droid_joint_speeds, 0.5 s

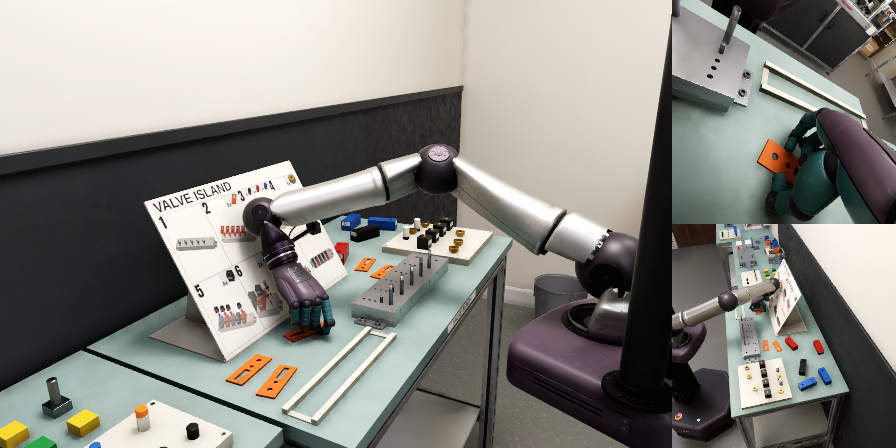R joints -15 68 58 57 -23 100 -124, 426 361 -3, 0 -1 -100, -100 -9 0, 16, tips 17 24 107, 18 67 108, 7 45 63, -10 42 57, -22 42 51. Torso joints 549. Base. Camera -300 829 472, 77 -57 -29, -60 -80 -3

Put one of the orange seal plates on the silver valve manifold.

[0.28, -0.28, 0.08, 0.18, 0.21, 0.02, 0.21, 0.99, 0.000, 0.000, 0.000, 0.000, 0.000, 0.000, 0.000, 0.000, 0.000, -0.001, 0.002, -0.002, 0.000, 0.000, 0.000, 0.000, 0.000, 0.000, 0.000]
